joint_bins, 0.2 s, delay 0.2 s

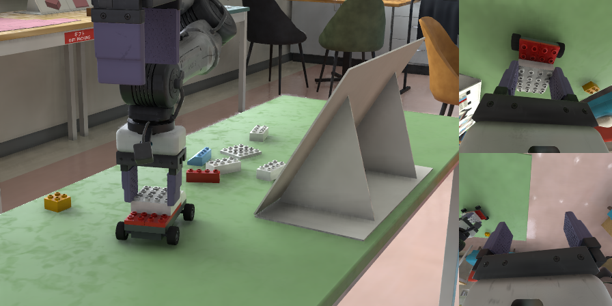R joints 27 61 -17 123 74 -114 41, 401 -382 1044, 0 0 -100, 0 -100 0, 94. L joints 43 20 -95 110 41 -87 4, 285 7 769, 0 0 -100, -100 -1 0, 57. Torso joints 392. Base. Camera 602 -986 1151, -19 94 -29, 98 20 2

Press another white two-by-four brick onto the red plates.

128 128 128 128 128 128 128 255 128 128 128 128 128 128 128 128 128 128 128 128
